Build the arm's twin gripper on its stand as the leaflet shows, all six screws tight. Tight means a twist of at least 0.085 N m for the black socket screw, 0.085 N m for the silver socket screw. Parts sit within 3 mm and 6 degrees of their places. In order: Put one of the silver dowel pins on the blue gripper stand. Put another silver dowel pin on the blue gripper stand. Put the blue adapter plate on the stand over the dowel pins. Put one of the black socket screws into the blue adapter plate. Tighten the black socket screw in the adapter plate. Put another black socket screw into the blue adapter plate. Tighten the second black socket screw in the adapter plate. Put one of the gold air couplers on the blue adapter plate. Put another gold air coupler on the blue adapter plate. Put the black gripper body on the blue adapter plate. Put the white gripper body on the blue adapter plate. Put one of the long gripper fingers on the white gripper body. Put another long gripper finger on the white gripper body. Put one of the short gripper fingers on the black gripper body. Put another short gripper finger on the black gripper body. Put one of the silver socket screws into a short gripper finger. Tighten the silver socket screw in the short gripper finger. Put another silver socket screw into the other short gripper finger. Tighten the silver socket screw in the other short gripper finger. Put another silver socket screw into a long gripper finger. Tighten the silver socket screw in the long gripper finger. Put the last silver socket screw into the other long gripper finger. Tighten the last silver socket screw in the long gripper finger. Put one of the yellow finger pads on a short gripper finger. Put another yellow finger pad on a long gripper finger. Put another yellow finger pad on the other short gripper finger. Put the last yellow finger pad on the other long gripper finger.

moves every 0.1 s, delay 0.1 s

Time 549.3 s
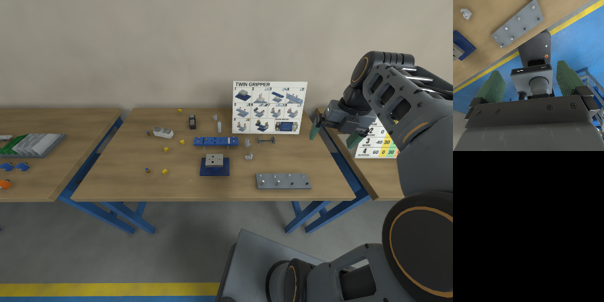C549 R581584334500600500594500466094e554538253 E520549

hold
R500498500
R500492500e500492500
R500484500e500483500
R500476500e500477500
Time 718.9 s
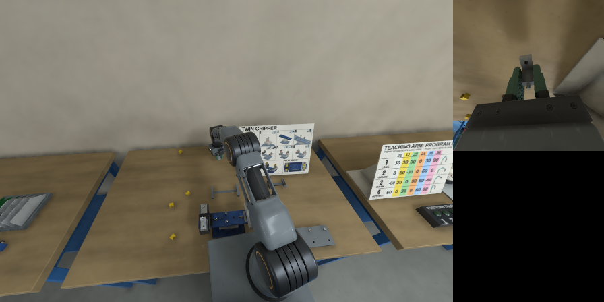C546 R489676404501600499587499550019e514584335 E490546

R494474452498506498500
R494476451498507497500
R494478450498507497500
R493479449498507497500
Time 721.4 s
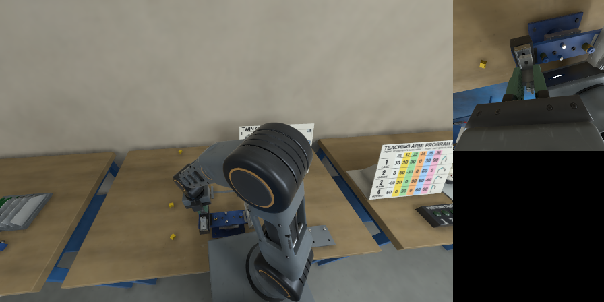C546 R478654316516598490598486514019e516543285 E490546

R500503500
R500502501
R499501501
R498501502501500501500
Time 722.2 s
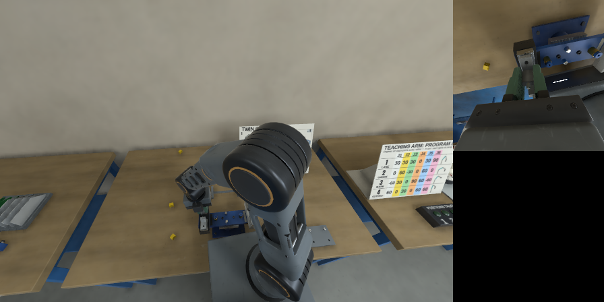C546 R477657317509599494599492513019e516543285 E490546

R501503499503500506500
R501502499501500502500
R501502499
hold
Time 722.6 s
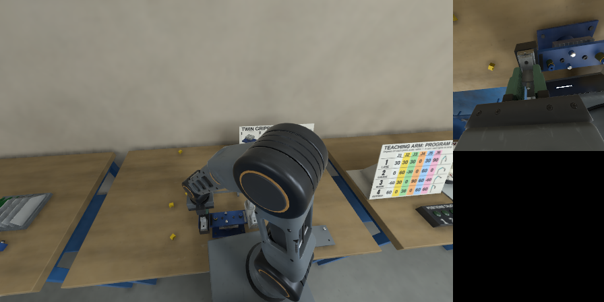C546 R478658316500600500599500513019e520542283 E490546

hold
R501502499499500499510
R501502499499500499508
hold
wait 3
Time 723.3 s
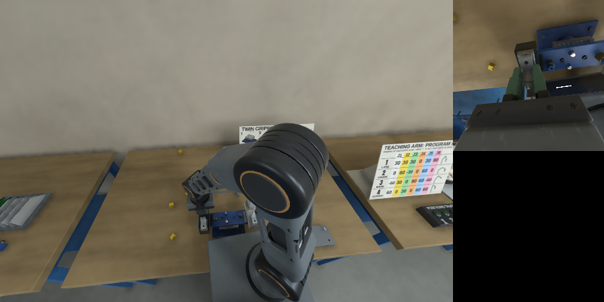C546 R478658316500600500599500513019e520542283 E490546

hold
hold
R500493500
R500483500
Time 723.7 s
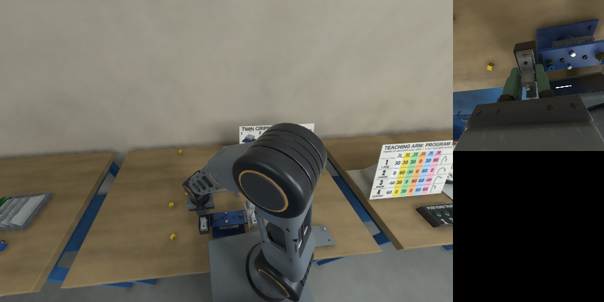C546 R478658316500600499599500513027e519542283 E490546

R501475500
R502474501
R509478506500499500500
R520485513
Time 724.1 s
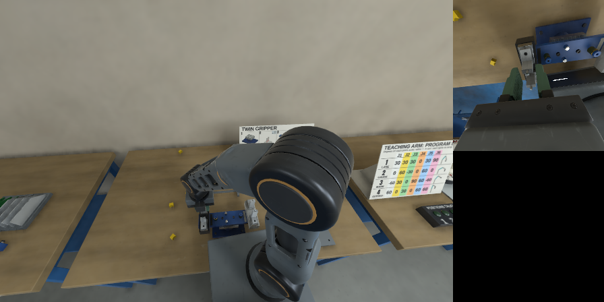C546 R478649316500600499599500513027e525540278 E490546

R533492520500498500500
R542500525500497500500
R545505528500497500500
R547509529500496499500
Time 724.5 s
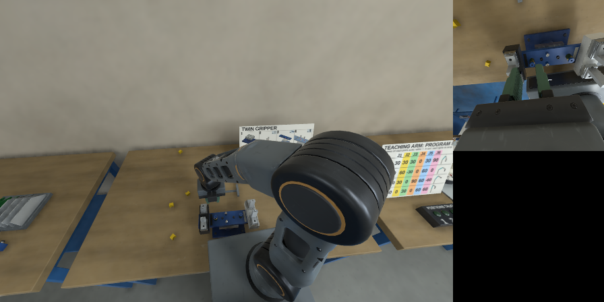C546 R490645324499600499599501515027e531539275 E490546

R547512529501496499500
R547513529501496499500
R546514529501496499500
R546515529501496499500
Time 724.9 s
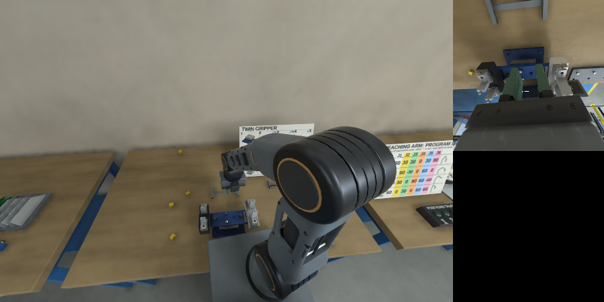C546 R510649336499600499598501521027e533540281 E490546

R546515528500496499500
R546515528500496500500
R542515526501497500500
R533513521501498499500
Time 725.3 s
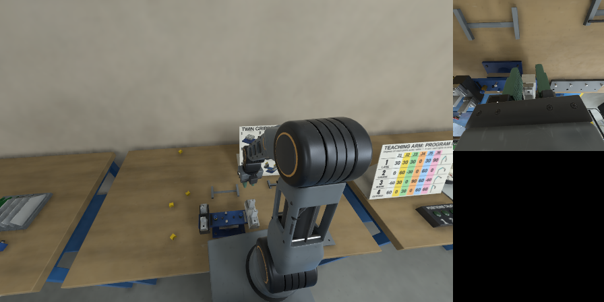C546 R529655348499600499596501526027e535542292 E490546

R522508513
R510504506
hold
hold
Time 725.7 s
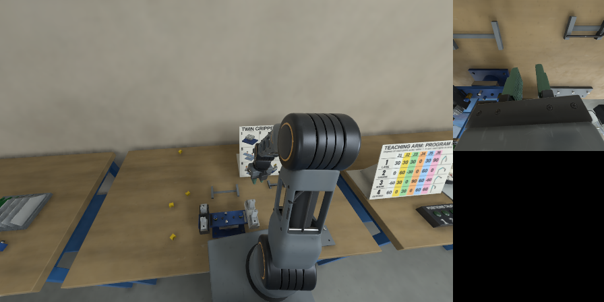C546 R539659353499600499596501528027e538545299 E490546

hold
B497500498
B486500493
B472500485
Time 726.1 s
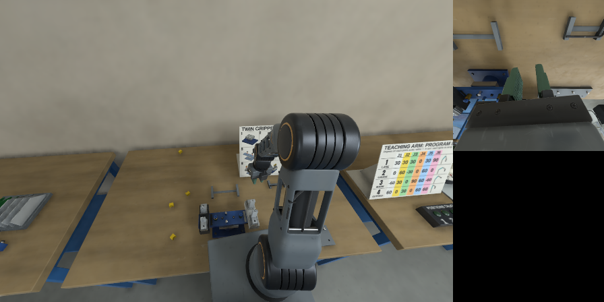C546 R539659354500600499596500528027e538545298 E490546

B458501476
B448502470
B441502467
B439502468
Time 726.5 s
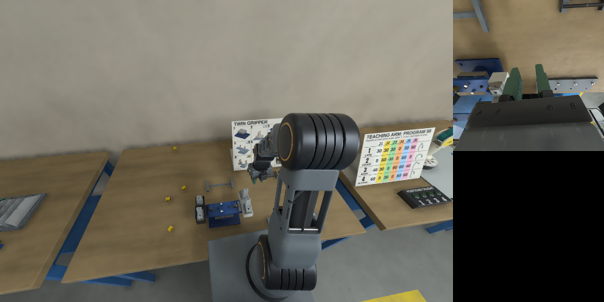C546 R539659353500600499596500528027e538545298 E490546

B440502470
R500500501 B447502473
B457501479
B471501486
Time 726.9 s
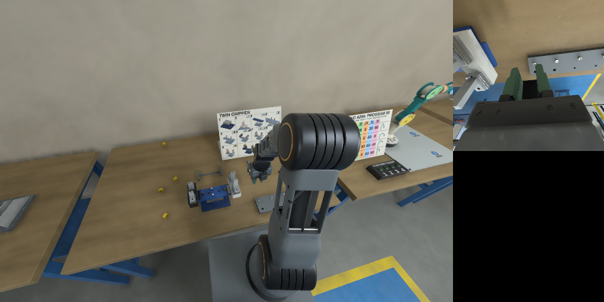C546 R539659354500600500596500528027e538545299 E490546

B485500494
hold
hold
hold
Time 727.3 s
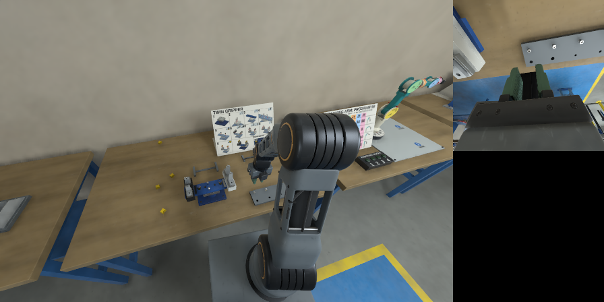C546 R539659354500600500596500528027e538545299 E490546

hold
hold
hold
R500513501500500500497
